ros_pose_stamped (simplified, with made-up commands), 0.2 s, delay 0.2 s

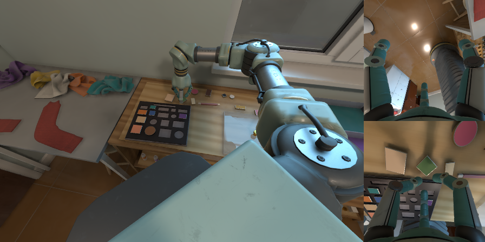R 536 -340 63, 0 0 -100, -91 -42 1, 31, tips 0 -14 146, 24 14 146, -25 14 146. L 425 511 342, -1 0 -100, 70 -71 0, 142, tips 0 82 147, 71 -41 147, -71 -41 147. Base. Head -34 54. Camera 86 -40 599, 48 -33 -81, -56 -83 0
right_pose: {position: {x: 0.5362, y: -0.3396, z: 0.0629}, orientation: {x: 0.844, y: -0.537, z: -0.001, w: 0.003}}
right_gripper: {position: 0.0307}
right_thumb: {thumb_x: 0.0000, thumb_y: -0.0138, thumb_z: 0.1463}
right_index: {index_x: 0.0243, index_y: 0.0137, index_z: 0.1464}
right_middle: {middle_x: -0.0247, middle_y: 0.0138, middle_z: 0.1464}
left_pose: {position: {x: 0.4252, y: 0.5108, z: 0.3425}, orientation: {x: 0.925, y: 0.379, z: -0.003, w: 0.000}}
left_gripper: {position: 0.1421}
left_thumb: {thumb_x: 0.0000, thumb_y: 0.0820, thumb_z: 0.1466}
left_index: {index_x: 0.0711, index_y: -0.0410, index_z: 0.1465}
left_middle: {middle_x: -0.0711, middle_y: -0.0410, middle_z: 0.1465}
base: {forward: 0.0000, left: 0.0000, turn_left: 0.000}
head: {pan: -0.589, tilt: 0.947}

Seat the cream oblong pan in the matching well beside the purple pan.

right_pose: {position: {x: 0.5147, y: -0.3911, z: 0.0508}, orientation: {x: 0.960, y: -0.279, z: -0.001, w: 0.001}}
right_gripper: {position: 0.0305}
right_thumb: {thumb_x: 0.0000, thumb_y: -0.0134, thumb_z: 0.1462}
right_index: {index_x: 0.0246, index_y: 0.0133, index_z: 0.1469}
right_middle: {middle_x: -0.0245, middle_y: 0.0137, middle_z: 0.1467}
left_pose: {position: {x: 0.4254, y: 0.5107, z: 0.3425}, orientation: {x: 0.925, y: 0.379, z: -0.003, w: 0.000}}
base: {forward: -0.0001, left: -0.0001, turn_left: 0.000}
